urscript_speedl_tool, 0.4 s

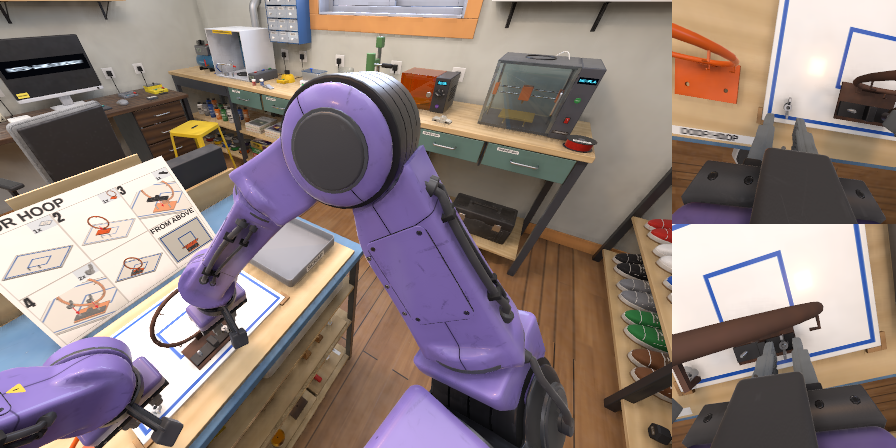R -246 537 309, -23 96 18, 63 0 78, 24. L -320 518 145, -24 96 16, 56 0 83, 27. Base. Camera 606, 0 64 77, 100 0 0

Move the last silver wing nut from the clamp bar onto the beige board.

speedl(in_tool([-0.007, 0.000, 0.025, 0.00, 0.00, 0.00]), a=5) # right
rq_move(191) # right
speedl(in_tool([0.000, 0.000, 0.000, 0.00, 0.00, 0.00]), a=5) # left
rq_move(182) # left
set_base([0.000, 0.000, 0.000])
